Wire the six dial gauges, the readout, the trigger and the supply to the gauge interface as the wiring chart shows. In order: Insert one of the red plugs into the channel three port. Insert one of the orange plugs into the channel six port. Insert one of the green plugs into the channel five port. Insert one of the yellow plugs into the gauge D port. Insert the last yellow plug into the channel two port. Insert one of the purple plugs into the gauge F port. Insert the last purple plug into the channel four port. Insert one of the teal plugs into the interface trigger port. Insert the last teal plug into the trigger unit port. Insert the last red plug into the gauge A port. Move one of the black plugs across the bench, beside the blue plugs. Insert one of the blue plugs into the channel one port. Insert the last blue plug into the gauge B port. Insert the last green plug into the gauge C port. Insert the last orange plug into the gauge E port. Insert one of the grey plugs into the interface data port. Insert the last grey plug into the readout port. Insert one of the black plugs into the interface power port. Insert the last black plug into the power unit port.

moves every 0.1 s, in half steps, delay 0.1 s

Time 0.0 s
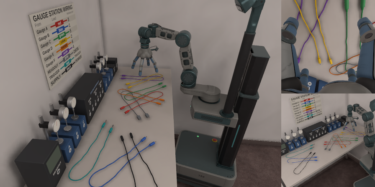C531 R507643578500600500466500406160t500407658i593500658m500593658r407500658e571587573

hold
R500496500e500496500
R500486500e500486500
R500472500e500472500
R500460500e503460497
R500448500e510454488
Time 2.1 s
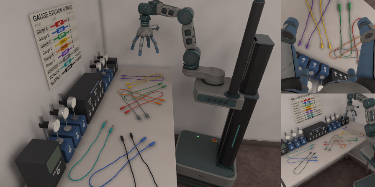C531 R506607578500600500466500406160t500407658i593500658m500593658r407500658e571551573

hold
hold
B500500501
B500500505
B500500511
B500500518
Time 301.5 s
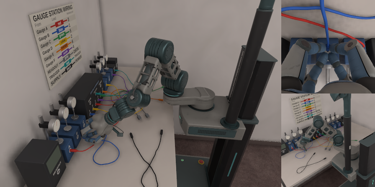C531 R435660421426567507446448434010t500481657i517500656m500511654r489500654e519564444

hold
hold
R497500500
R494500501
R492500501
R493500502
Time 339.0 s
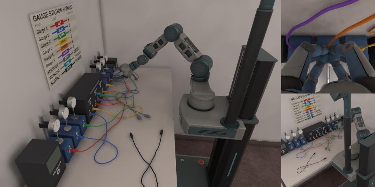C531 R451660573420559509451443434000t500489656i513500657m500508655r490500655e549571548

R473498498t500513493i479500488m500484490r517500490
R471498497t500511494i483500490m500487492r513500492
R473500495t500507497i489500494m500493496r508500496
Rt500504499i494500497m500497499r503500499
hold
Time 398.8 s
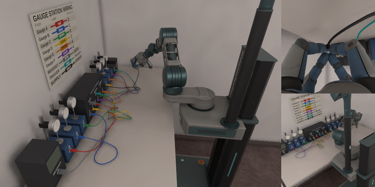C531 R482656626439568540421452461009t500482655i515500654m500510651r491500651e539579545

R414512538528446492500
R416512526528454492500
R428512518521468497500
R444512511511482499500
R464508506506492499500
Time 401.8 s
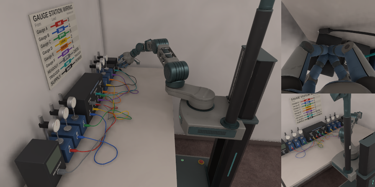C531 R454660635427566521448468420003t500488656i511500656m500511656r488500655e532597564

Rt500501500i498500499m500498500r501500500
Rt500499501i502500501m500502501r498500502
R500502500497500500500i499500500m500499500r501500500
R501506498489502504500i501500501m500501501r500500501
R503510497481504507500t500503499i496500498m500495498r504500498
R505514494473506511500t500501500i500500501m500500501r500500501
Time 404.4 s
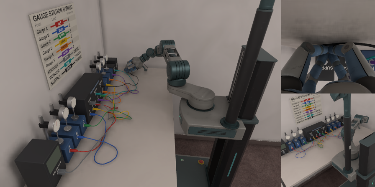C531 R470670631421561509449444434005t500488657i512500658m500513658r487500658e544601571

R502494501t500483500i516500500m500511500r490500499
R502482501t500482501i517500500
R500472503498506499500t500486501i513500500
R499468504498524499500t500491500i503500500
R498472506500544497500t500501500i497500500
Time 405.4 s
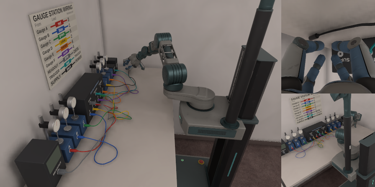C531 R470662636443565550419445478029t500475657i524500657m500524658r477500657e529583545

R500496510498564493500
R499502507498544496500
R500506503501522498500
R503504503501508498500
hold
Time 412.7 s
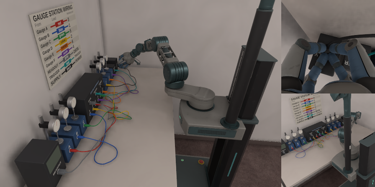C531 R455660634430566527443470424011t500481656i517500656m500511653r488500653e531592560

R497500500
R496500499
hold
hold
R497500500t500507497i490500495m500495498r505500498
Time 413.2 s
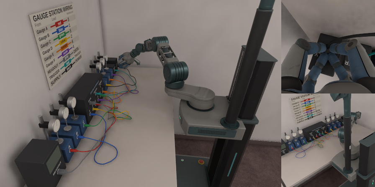C531 R454660635430566527443470424011t500481656i517500656m500511653r488500653e530592560

Rt500510495i486500492m500492495r508500495
R497500500t500511494i484500490m500490494r511500494
R496500499t500512494i481500489m500488493r512500493
R494498501t500514493i480500488m500486492r514500492
hold
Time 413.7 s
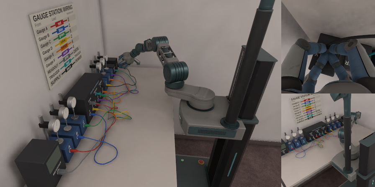C531 R454660635430566527442470424007t500482655i516500655m500509652r490500652e530592560

hold
hold
R494502501
R493502499
hold
R493502499
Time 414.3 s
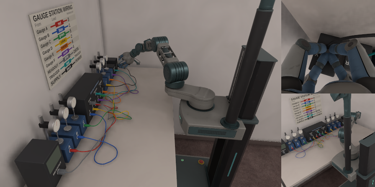C531 R454660635430566527442470424007t500483655i516500655m500509652r490500652e530592560

hold
hold
hold
hold
R491500498
hold
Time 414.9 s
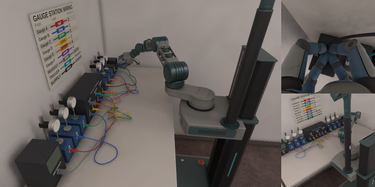C531 R454660635430566527442470424007t500483655i516500655m500509652r490500652e530592560

hold
hold
R491500498
R491498498
hold
R491502498
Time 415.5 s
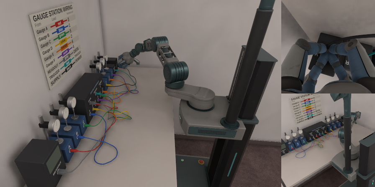C531 R454660635430566527442470424007t500483655i516500655m500509652r490500652e530592560

R492504501
R492504501
hold
R491502498
hold
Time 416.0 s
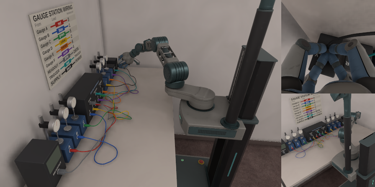C531 R454660635430566527442470424007t500483655i516500655m500509652r490500652e530593560

hold
R491500498
R490498497
hold
R488500498
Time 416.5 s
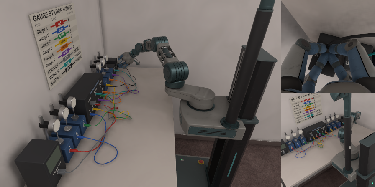C531 R454660635430566527442470424007t500483655i516500655m500509652r490500652e530592560

R488502498
R488504498
hold
hold
hold
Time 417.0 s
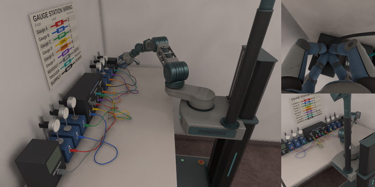C531 R453660635430566527442470424007t500483655i516500655m500509652r490500652e530593560

R486502499
R483502499
R480502499
R477502496
R475502495
R474502497
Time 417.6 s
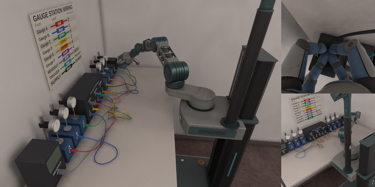C531 R452660635430566528442470424005t500485654i514500654m500509652r490500652e529593560

R483502496i481500489m500486491r514500491
hold
hold
R491502498t500510495i483500491m500489493r512500493
R498500499500498500500t500503499i493500497m500499499r502500499
R503500500500500500500t500495502i505500502m500510504r491500504
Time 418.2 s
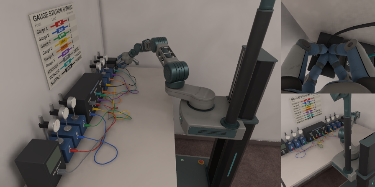C531 R452660635430566527442470424005t500485654i514500654m500509652r490500652e529593560

R503500500t500492503i509500503m500514505r487500505
R503500500t500491503i511500503r488500504
R501502498t500492502i510500503m500512504r488500504
R507502498501496506500t500497501m500511504r489500504
R514504499501494511500t500501500i501500500m500511504r489500504
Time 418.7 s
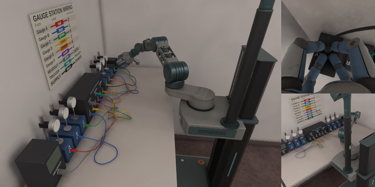C531 R453660635431566528442470424023t500476657i524500657m500518655r482500655e529592560

R518506500501494514500t500502500i498500500
R518510500501496511500m500504501r496500501
R513508500m500498499r502500499
R506506502500500503500m500496499r504500499
Rr504500499
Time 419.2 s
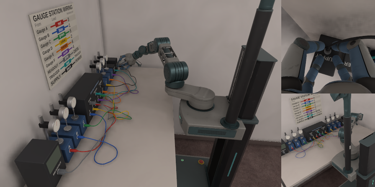C531 R457661635424560525447466422031t500476658i524500658m500527658r473500658e534595563

R500502500
hold
hold
R500502500t500511500i489500500m500488500r512500500
R500504503t500504499i495500498m500495498r505500498
Rt500504500i495500500m500496500r504500500
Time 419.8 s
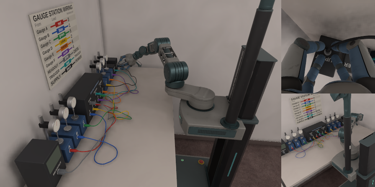C531 R457662635424559526447466422025t500478658i522500658m500522658r478500658e534595563

Rt500503500i497500500m500497500r503500500
Rt500506498i492500497m500492497r508500497
Rt500505500i496500500m500496500r504500500
Rt500503498i496500498m500496498r503500498
Rt500506498i491500496m500493497r507500497
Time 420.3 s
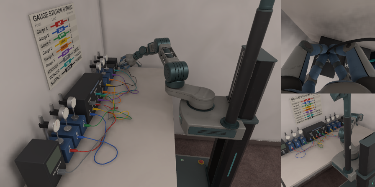C531 R457662635424559526447466422009t500486657i515500657m500514656r486500656e534595563

Rt500509495i486500493m500488494r512500494
Rr511500495
Rt500509495i485500492m500487493r512500494
R496500499t500511494i482500490m500484491r515500491
R493500499
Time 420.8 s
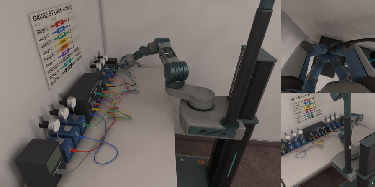C531 R457662636424559526447466422006t500487657i513500657m500512656r488500656e534595563

R488500498t500512493i481500489m500483490r516500490
R484502497t500514492i478500487m500480488r519500489
R478502498t500516491i476500485m500478486r521500487
R474502497i475500484m500477485r522500486
R473502495
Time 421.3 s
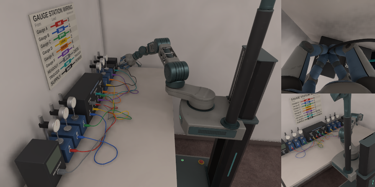C531 R456662636424559526447466422004t500487656i513500657m500511655r490500655e534596563

R471502494
hold
hold
R483502496t500513492i478500486m500481488r518500488
R490502497t500501497i493500494m500496496r503500496
R497502497t500487501i511500500m500514501r486500502
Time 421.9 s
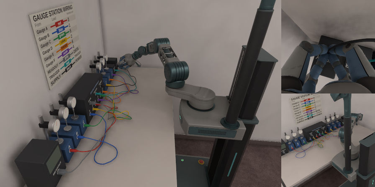C531 R455662636424560526447466422005t500487656i513500657m500511655r490500655e533596563

R501500498500500500500t500483501i517500501m500520502r480500502
R506500499t500482502i519500502m500521503r478500503
R509498502t500491501i512500502m500512502r488500502
R509494502t500498501i504500501m500504501r496500501
R510486498t500501500
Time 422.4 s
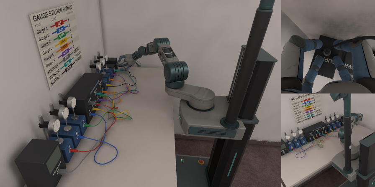C531 R456662635424560526447466422044t500468657i531500657m500531657r469500657e533595563

R515468489i499500500
R522452482498500499500
R543436476494504498500
R564428473491508495500e527436455
R581424468485510493500
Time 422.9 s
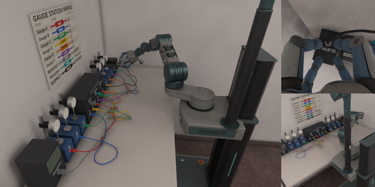C531 R464651632425561526445465424043t500469657i531500658m500531658r469500658e538583555

R589428467481510492500
R597430471478512492500
R595434473478512492500
R577446476482508493500
R555462483487506494500
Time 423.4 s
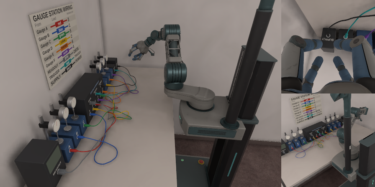C531 R488632624432569524435457437043t500469657i531500658m500531658r469500658e548568546

R529480493
hold
hold
hold
hold
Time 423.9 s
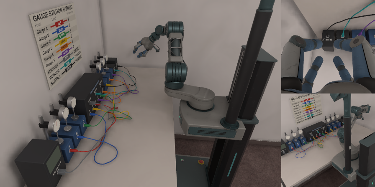C531 R493629622434572522433456441043t500469657i531500658m500531658r469500658e550566545

hold
hold
hold
hold
hold
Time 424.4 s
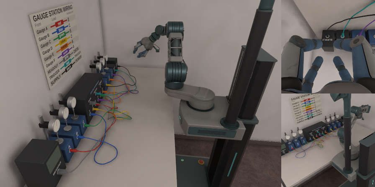C531 R493629622434572522433456441043t500469657i531500658m500531658r469500658e550566545

hold
hold
hold
hold
hold
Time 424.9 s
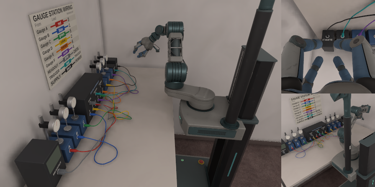C531 R493629622434572522433456441043t500469657i531500658m500531658r469500658e550566545

done
